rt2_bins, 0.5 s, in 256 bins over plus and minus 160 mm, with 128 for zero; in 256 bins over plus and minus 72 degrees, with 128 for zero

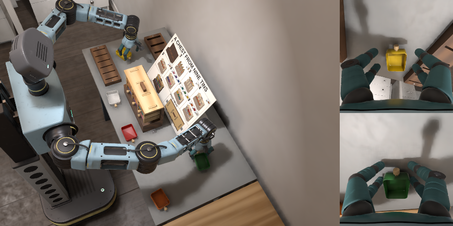R 612 -303 25, -1 -7 -100, 99 -13 0, 43, tips 19 -30 131, 19 29 131, -19 35 132, -19 -35 132. L 513 360 68, -6 13 -99, -91 -41 0, 71, tips 19 44 131, 19 -43 131, -19 -43 131, -19 43 131. Base. Camera 151 -723 1352, 27 43 -86, 91 -41 8

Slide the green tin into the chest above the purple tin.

0 128 128 154 128 128 128 154 128 128 128 128 128 128 128 124 127 128 131 127 128 128 128 128 128 128 93 128 128 128 128 128 128 128 128 128 128 128 128 128 128 128
